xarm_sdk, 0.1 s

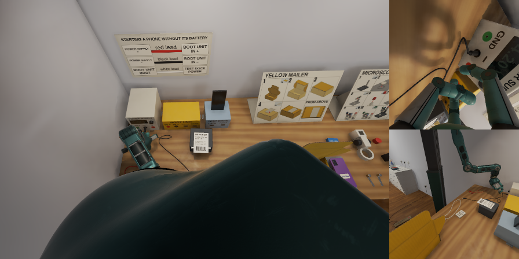R 516 -114 64, 40 -50 -77, 48 -60 64, 32, tips 0 30 106, 19 11 152, -19 11 153. Base. Head -42 62. Camera 78 -43 861, 35 -31 -88, -67 -74 0
arm.set_servo_cartesian([516.3, -114.4, 63.8, 140.3, 0.0, 38.9])
arm.set_gripper_position(184)
arm.move_thumb(0.0, 29.8, 106.3)
arm.move_index(18.8, 10.9, 152.0)
arm.move_middle(-18.6, 10.7, 152.7)
base.move(0.0, 0.0, 0.0)
head.move(-41.9, 61.9)

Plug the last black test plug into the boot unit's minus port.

arm.set_servo_cartesian([491.5, -115.7, 66.5, 140.6, 0.0, 29.4])
arm.set_gripper_position(183)
arm.move_thumb(0.0, 29.7, 106.3)
arm.move_index(18.4, 11.2, 152.0)
arm.move_middle(-18.4, 10.8, 152.7)
head.move(-41.8, 61.9)
